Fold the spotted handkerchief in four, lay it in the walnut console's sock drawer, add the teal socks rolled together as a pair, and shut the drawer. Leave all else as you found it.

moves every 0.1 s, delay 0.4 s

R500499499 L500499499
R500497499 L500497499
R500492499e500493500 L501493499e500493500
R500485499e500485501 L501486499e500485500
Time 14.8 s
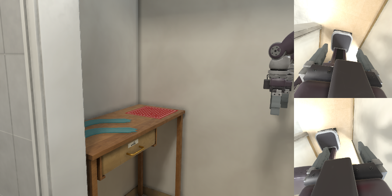C511 R679567555500600501543500590094e707466509 L629558481500600501544499590094e662467431

R501479499e500480500 L500480499e500480500
R501475499e501479498 L500475499e501479499
R500474499e502479497 L501473499e501479498
R500477499e501480499 L501476499e501479499
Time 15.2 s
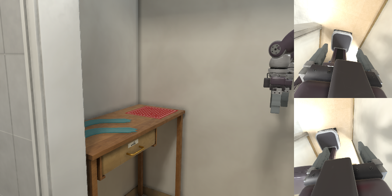C511 R679565555500600501543500590094e707465509 L629556481501600500544499590094e662466430

R500479499e500480500 L500480499e500480500
R500480499e500480500 L500481499e500480500
R500480499e500480501 L500480499e500480500
R501480499e500480501 L500480499e500480500
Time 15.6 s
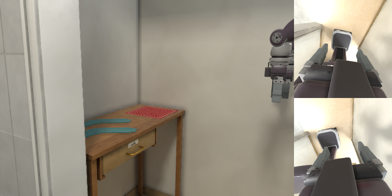C511 R679554555500600501543500590094e708456508 L629545481500600501544499590094e662456430

R501480499e500480500 L500480499e500480500
R500480499e500480500 L501480499e500480500
R500480499e499480501 L501480499e500480500
R500481499e499480501 L500481499e500480501
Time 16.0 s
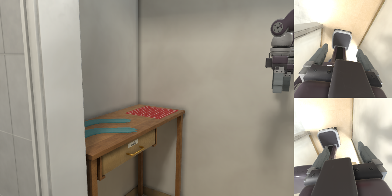C511 R679545555500600501543500590094e708447508 L629536481501600500544499590094e662447430

R501484499e498481503 L500484499e499481502
R501489499e498486503 L500490499e499486502
hold
R500499499
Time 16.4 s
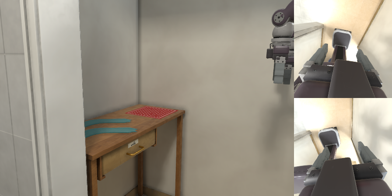C511 R679537555500600501543500590094e708438509 L629527481500600500544499590094e662438430

hold
hold
hold
B502500500
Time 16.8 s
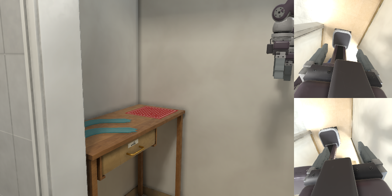C511 R679533555500600500543500590094e707432510 L629524481501600500544499590094e661433431

B508499499
B517497496
L498500501 B527496494
B537495493
B545494492
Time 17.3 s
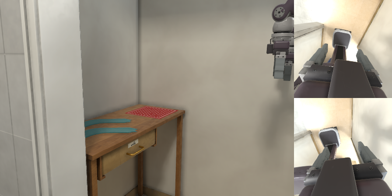C511 R679533555499600501543500590094e706432510 L628524481500600501544499590094e660433431

B552492490
B557491489
B561491488
B564491488
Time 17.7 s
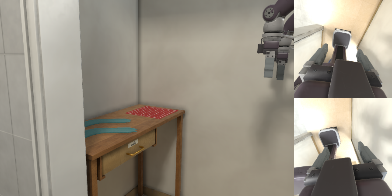C511 R672533561499600501544500590094e698432516 L620524489500600501545499589094e651433438

B565491488
B563491488
B561491488
B557491489
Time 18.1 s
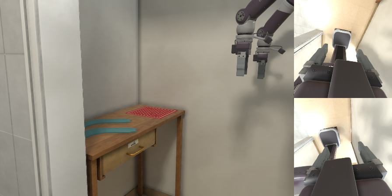C511 R654533577500600501547500588094e680432530 L600524506500600500548499588094e631433454

B550492490
B543494491
B535495493
B525496495
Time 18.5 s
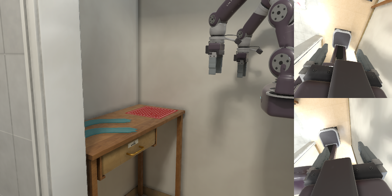C511 R633533597500600501551500586094e655432551 L576524529501600500552499586094e602433477

B515498497
hold
hold
hold
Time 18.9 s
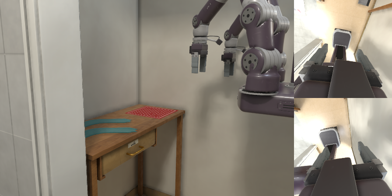C511 R623533609500600500553500585094e646432560 L564524541501600500554499584094e592433487

hold
hold
R496502499500503500500 L496505499501503500500
R494505496500506500497 L492510497502506501495
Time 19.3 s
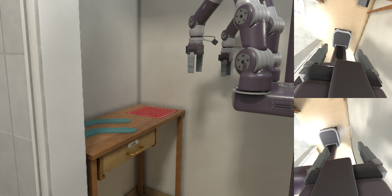C511 R621533611500600501553500585094e644432562 L562524544501600500554499584094e589433489

R490509493500510500500 L487518495503510503500
R485512491500513500500 L482525495505513504492
R482514491500515500500 L479529495505515504500
R481515491500516500496 L478530494504516505496
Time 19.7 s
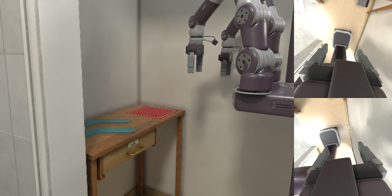C511 R620534611500600501555500584094e643432563 L561525544501600501556499583094e588433490

R481516490501517500500 L477531494504517507500
R481515490501517501497 L477531494504517508496
R482515490500516501500 L477531493504517508500
R482515491500516501500 L478531493503516508496
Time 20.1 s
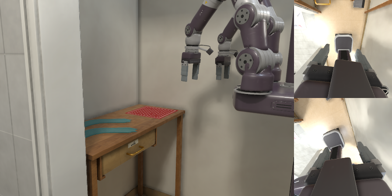C511 R614539608500600500570499572091e640434566 L554536542497600507570497571084e584435492

R481516490500517500500 L477530494502516509500
R481515491500517500496 L477529494502516509496
R484513492500514501500 L480527494502514509500
R486512492500512501500 L482523494501512508500
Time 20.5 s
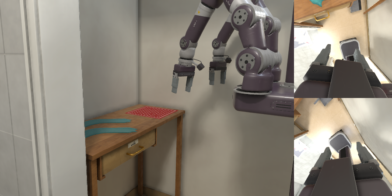C511 R606546604501600501586499552084e633436569 L543550540490598514586502551076e577439497

R487511492501513501500 L482522495500512508496
R485513492501515501500 L479526494500514509500
R482515491500516501495 L477530492500515510495
R481516491500516500500 L476531492499515511500
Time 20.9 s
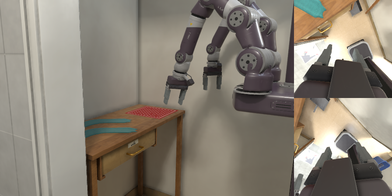C511 R597553600501600500596499529080e626440572 L534563538482596520595512530068e567447502

R481515491500516500500 L475530493498515512496
R482515490500516501500 L476530493497514513500
R482515491500517501495 L477530493497514513496
R482515492500517501500 L478530493496514513500
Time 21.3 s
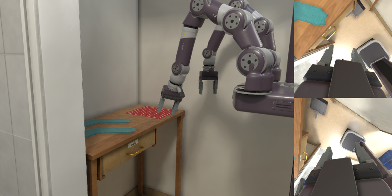C511 R589561597501600501600499504075e616445574 L523577535473593525596526507059e555460506

R483514494500516501496 L480531496496514513495
R484511498500515501500 L483532499497513513500
R486508502500514500496 L486533502498512513496
R487506505500513500500 L489532505499511513500
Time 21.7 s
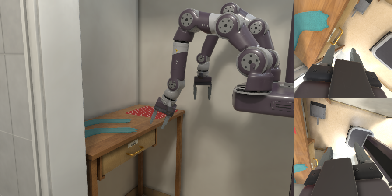C511 R581567593501600501598499481070e610450574 L514589533464589527590541487051e548470507

R489504506500511501500 L491529506500510512500
R493502505501508501500 L494521504500507510500
R496501503501505500500 L497512502500504507500
R499500501500502500500 L500505501500502503500
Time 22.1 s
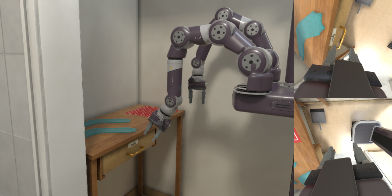C511 R574572592501600500591499459062e603455575 L505604533454583531577555467042e541488508

R500499500500501501497
R501499500500500501497
hold
hold
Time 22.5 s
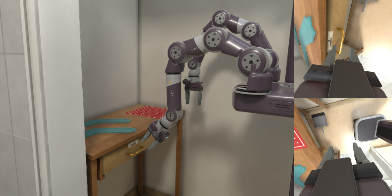C511 R570574595501600501585499447062e601458576 L502614534446576536564565459042e539501509

hold
hold
hold
hold
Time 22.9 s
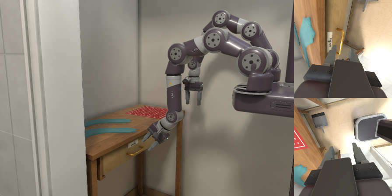C511 R570574595501600500585500447059e601458577 L502615535446576537564565459042e539502509

hold
hold
R501498499
L501498500
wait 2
L497503501500500500496
L492508503500500500490
L485513505
L480517508499500501496
